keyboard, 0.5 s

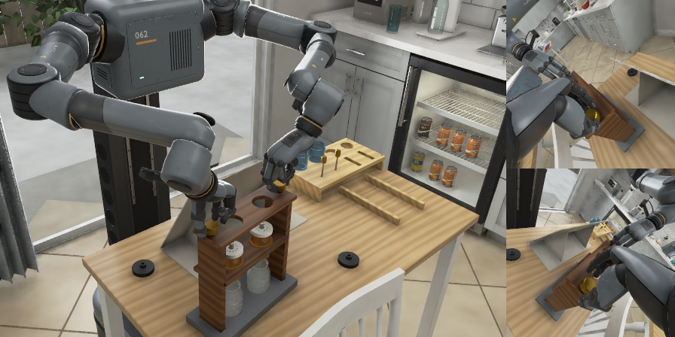R -65 629 838, 1 100 1, 45 -1 89, 48, tips 17 15 124, 26 79 124, 6 79 125, -13 40 66. L 82 633 1010, 0 100 0, 82 0 58, 21, tips 17 -27 124, 25 -63 124, 6 -64 124, -14 -43 56. Base. Camera 937, 2 51 86, 100 -3 0

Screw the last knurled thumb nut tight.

R> a1 f1 q31 L> x15
